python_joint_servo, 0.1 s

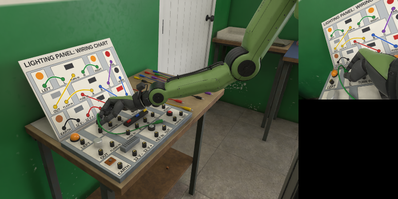R joints 15 -1 58 -9 66, 644 -123 886, 61 56 -56, 68 -73 2, 0, tips 16 37 124, 16 58 126, 7 45 63, -10 43 56. Torso joints 869. Camera 446 550 1332, 4 -88 -47, -100 -5 1
arm.servo_j([0.258, -0.015, 1.015, -0.150, 1.157])
arm.gripper.move(0.000)
arm.move_thumb(0.016, 0.037, 0.124)
arm.move_index(0.016, 0.058, 0.126)
arm.move_middle(0.007, 0.045, 0.063)
arm.move_ring(-0.010, 0.043, 0.056)
torso.move(0.869)

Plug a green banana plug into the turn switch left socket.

arm.servo_j([0.259, -0.015, 1.009, -0.149, 1.157])
arm.move_thumb(0.019, 0.066, 0.111)
arm.move_index(0.022, 0.028, 0.111)
